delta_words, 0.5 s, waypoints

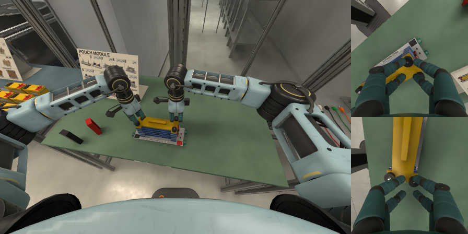R 4 457 324, 0 100 0, 2 0 100, 14, tips 18 -15 131, 19 15 131, -19 15 131, -19 -15 131. L -185 456 314, 0 100 1, -71 0 70, 13, tips 18 15 131, 19 -15 131, -19 -15 131, -19 15 131. Base. Head 0 54. Camera 622, 0 82 58, 100 0 0

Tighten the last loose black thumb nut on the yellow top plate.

R down 1 away 9 ccw 59 close 1t500500501i500500500m500500500r500500500 L left 2 down 2 near 9 ccw 60i500501500m500500500r500499500 B500500500
